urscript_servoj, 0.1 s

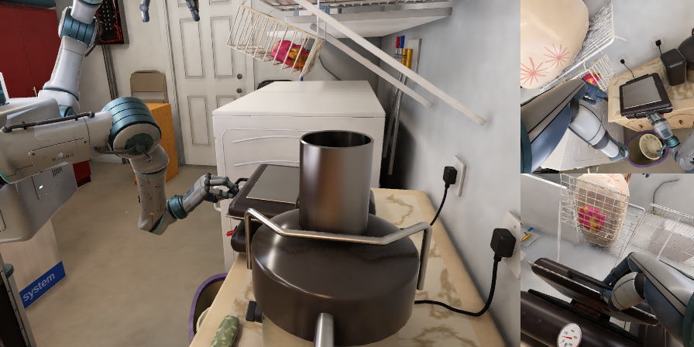R joints 103 -20 37 97 -59 161 -100, 525 109 123, 97 5 -26, 26 -10 96, 0, tips 15 43 120, 21 57 122, 4 51 121, -12 63 118, -27 53 107. L joints 170 38 66 86 -18 -120 85, 408 146 560, 0 0 -100, -100 -3 0, 93, tips 15 10 122, 21 -103 119, 4 -105 123, -13 -106 119, -28 -102 98. Torso joints 762. Camera 491 -742 479, 12 93 -34, 99 -14 -3
servoj([1.7909, -0.3502, 0.6502, 1.6966, -1.0317, 2.8055, -1.7419]) # right
rq_move(255) # right
set_thumb([0.015, 0.043, 0.120]) # right
set_index([0.021, 0.057, 0.122]) # right
set_middle([0.004, 0.051, 0.121]) # right
set_ring([-0.012, 0.063, 0.118]) # right
set_little([-0.027, 0.053, 0.107]) # right
servoj([2.9626, 0.6672, 1.1461, 1.5076, -0.3102, -2.0977, 1.4874]) # left
rq_move(0) # left
set_thumb([0.015, 0.010, 0.122]) # left
set_index([0.021, -0.103, 0.119]) # left
set_middle([0.004, -0.105, 0.123]) # left
set_ring([-0.013, -0.106, 0.119]) # left
set_little([-0.028, -0.102, 0.098]) # left
set_torso([0.762])

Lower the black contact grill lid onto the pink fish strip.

servoj([1.7667, -0.3238, 0.6688, 1.6964, -1.0319, 2.7656, -1.7223]) # right
set_thumb([0.022, 0.063, 0.109]) # right
set_index([0.020, 0.050, 0.120]) # right
set_middle([0.005, 0.051, 0.120]) # right
set_ring([-0.013, 0.066, 0.120]) # right
servoj([2.9616, 0.6682, 1.1459, 1.5076, -0.3112, -2.0973, 1.4864]) # left
